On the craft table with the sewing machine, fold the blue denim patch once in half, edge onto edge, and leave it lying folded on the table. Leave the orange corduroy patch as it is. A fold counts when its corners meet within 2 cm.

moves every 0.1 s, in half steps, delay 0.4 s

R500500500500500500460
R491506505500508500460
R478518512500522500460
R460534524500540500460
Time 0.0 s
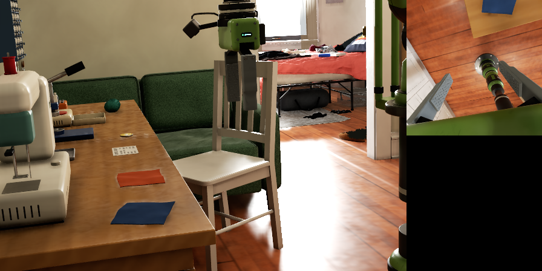C512 R515543508500600500480500598104

R444548534500556500460
R434558541500566500466
R432562542500570500500
R434562541500568500500
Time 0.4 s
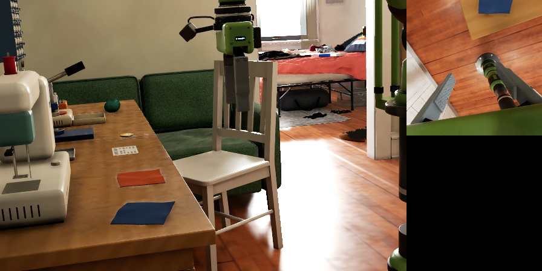C512 R513546509500600500489500599083

R434562541501568501500
R435564539501568501500
R437564538500570503500
R440566538499570501500
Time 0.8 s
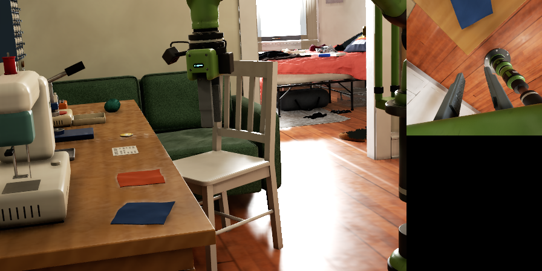C512 R500557517501600500533500594042

R440570538499570501500
R442574535501568501500
R444576534501568501500
R448578530501568501500
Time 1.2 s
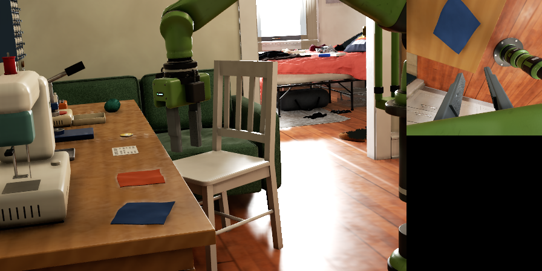C512 R489568524501600500569499573042

R453580528500570500500
R463572522500560500500
R474554516499544501500
R486530508500524503500
